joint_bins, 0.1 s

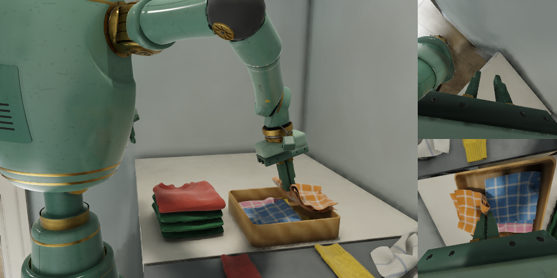R joints 81 119 -116 125 70 -56 -11, 188 -555 904, 16 -19 -97, -70 67 -25, 3. L joints 11 3 -34 121 49 -140 -21, 374 88 887, 30 0 -95, 91 -30 29, 30. Torso joints 380. Base. Camera -654 -786 1222, 86 46 -24, 47 -88 1

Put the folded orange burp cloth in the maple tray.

129 128 122 129 120 130 133 12 128 128 128 128 128 128 128 69 128 128 128 128
